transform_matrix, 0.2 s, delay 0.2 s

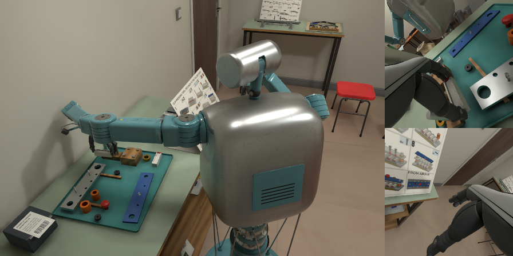R 515 -181 152, 0 0 -100, 100 0 0, 96, tips 15 -12 123, 21 106 124, 4 106 125. L 385 570 86, 0 0 -100, 41 91 0, 79, tips 15 0 124, 24 -94 126, 7 -94 125. Base. Camera -708 409 898, 80 -19 -57, -25 -97 -3
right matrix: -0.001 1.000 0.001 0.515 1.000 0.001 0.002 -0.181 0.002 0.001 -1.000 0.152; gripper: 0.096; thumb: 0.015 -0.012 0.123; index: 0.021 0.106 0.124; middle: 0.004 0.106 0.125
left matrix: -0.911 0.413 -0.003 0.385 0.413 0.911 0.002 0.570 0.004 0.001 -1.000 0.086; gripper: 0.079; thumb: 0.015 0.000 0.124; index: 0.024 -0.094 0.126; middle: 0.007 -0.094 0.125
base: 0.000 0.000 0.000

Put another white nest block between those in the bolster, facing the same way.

right matrix: -0.001 1.000 0.002 0.515 1.000 0.001 0.002 -0.181 0.002 0.002 -1.000 0.152
left matrix: -0.970 -0.243 0.001 0.395 -0.243 0.970 -0.001 0.580 -0.001 -0.001 -1.000 0.142; gripper: 0.064; thumb: 0.016 -0.018 0.125; index: 0.023 -0.084 0.126; middle: 0.006 -0.086 0.125
